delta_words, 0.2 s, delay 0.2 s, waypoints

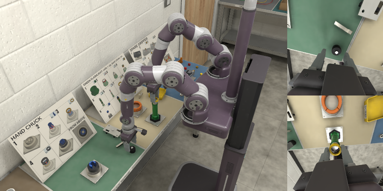R 17 1041 1207, 1 100 0, 48 0 88, 39. L -129 1163 954, 1 100 0, 48 0 88, 60. Base. Camera 1221, -3 64 76, 100 5 0

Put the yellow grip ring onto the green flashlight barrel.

R down 5 tipaway 0 close 1 L left 1 tipaway 0
